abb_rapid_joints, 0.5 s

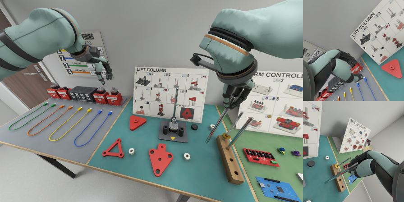R joints 141 55 -99 106 -128 136 -99, 467 -142 264, -1 0 -100, 46 -89 0, 0, tips 14 38 103, 21 52 106, 6 46 105. L joints 106 88 -62 105 118 -102 79, 532 304 291, 0 0 -100, -100 -7 0, 33, tips 13 -17 105, 20 -62 106, 5 -62 106. Torso joints 185. Base. Camera 190 22 465, 77 20 -60, 22 -97 -4
T_ROB_R: MoveAbsJ [140.8,54.7,-98.7,106.2,-127.8,136.0,-98.6], vmax, fine, tool0;
T_ROB_R: g_MoveTo 0.0;
T_ROB_R: Set_thumb [14.2,37.9,103.0];
T_ROB_R: Set_index [21.2,52.1,106.1];
T_ROB_R: Set_middle [5.8,46.4,104.9];
T_ROB_L: MoveAbsJ [106.0,88.2,-61.9,104.8,118.5,-102.0,78.6], vmax, fine, tool0;
T_ROB_L: g_MoveTo 32.7;
T_ROB_L: Set_thumb [12.6,-16.8,104.6];
T_ROB_L: Set_index [19.9,-61.8,105.7];
T_ROB_L: Set_middle [5.3,-62.3,105.8];
Set_torso [185.4];
Set_base [0.0,0.0,0.0];

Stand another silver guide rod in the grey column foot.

T_ROB_R: MoveAbsJ [139.9,38.0,-99.5,85.8,-126.3,134.3,-101.6], vmax, fine, tool0;
T_ROB_R: Set_thumb [14.9,47.2,98.8];
T_ROB_R: Set_index [19.3,45.0,103.9];
T_ROB_R: Set_middle [5.9,45.1,104.4];
T_ROB_L: MoveAbsJ [106.0,88.3,-61.9,104.9,118.5,-102.0,78.6], vmax, fine, tool0;
T_ROB_L: Set_thumb [12.7,-16.9,104.6];
T_ROB_L: Set_middle [5.2,-62.4,105.8];
Set_base [0.3,0.1,0.0];
